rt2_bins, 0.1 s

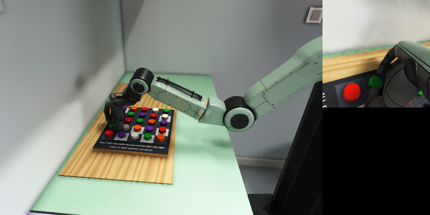R 629 -492 28, 22 4 -97, 11 -99 -1, 19, tips 22 30 128, 23 82 131, 8 53 81, -14 49 73. Base. Camera 850 241 527, -46 -75 -48, -86 52 1

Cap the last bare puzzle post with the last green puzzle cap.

0 128 128 131 128 128 128 199 128 128 128 128 128 128 128 128 128 128 128 128 128 128 128
